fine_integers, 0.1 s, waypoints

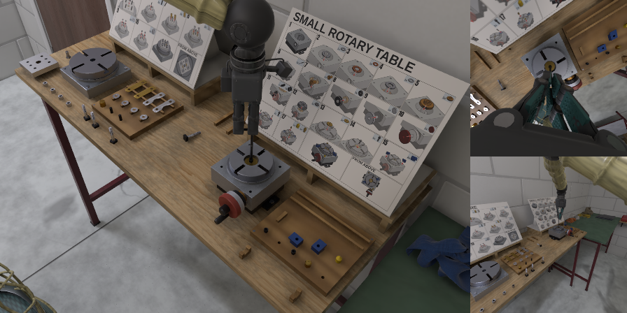R 703 -529 1062, 0 0 -100, -78 -62 0, 5. Base. Camera 181 -946 1650, 53 45 -71, 65 -76 0
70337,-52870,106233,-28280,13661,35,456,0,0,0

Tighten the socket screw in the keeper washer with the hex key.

70648,-52667,106088,-26116,17430,44,1,2,2,1
